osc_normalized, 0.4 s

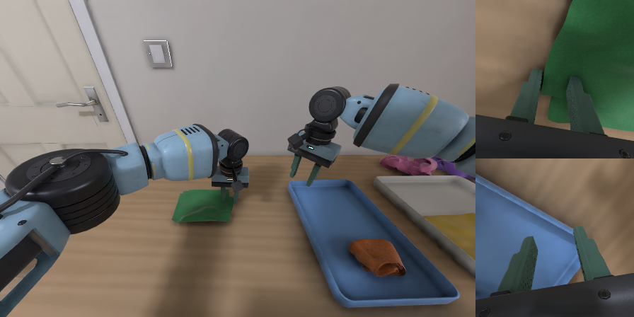R 611 -185 886, 1 9 -100, 70 72 7, 40. L 635 28 774, 1 6 -100, -1 100 6, 28. Base. Head 0 32. Camera 248 0 1177, 85 0 -53, 0 -100 0

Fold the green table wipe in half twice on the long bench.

[0.000, 0.000, 0.000, 0.000, 0.000, 0.000, 0.26, -0.003, 0.040, 0.004, 0.000, -0.007, 0.002, 0.68, 0.000, 0.000, 0.000, 0.000, 0.000]
